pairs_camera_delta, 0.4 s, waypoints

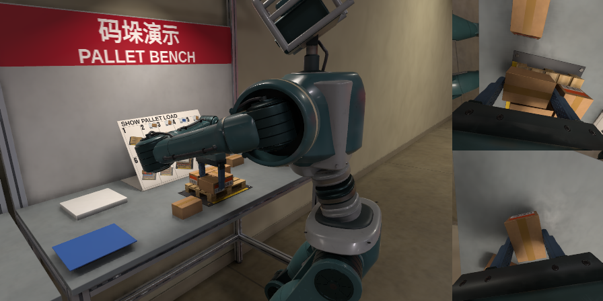R 276 40 1419, 3 97 26, -30 26 -92, 55. L -51 113 1062, 4 97 26, -69 -16 70, 89. Base. Camera 444, -4 -97 -26

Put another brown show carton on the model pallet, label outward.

R: position x=+0 y=+0 z=+0 rotation rx=+0.0 ry=+0.0 rz=+0.1 grip=-6 | L: position x=+0 y=-6 z=-2 rotation rx=+1.9 ry=-0.5 rz=+1.7 grip=+8 | base forward=+0 left=+0 turn_left=+0.0
